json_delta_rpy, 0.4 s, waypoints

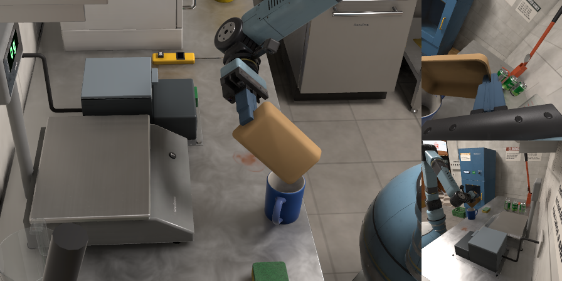R 563 -333 248, 71 68 -16, 56 -41 72, 2. Camera 1386 250 1032, -59 -49 -64, -65 76 3

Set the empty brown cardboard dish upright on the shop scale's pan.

{"arm": {"position": {"x": 1.2, "y": -1.1, "z": 16.8}, "rotation": {"roll": -3.8, "pitch": 1.2, "yaw": 1.5}, "grip": 0.00}}
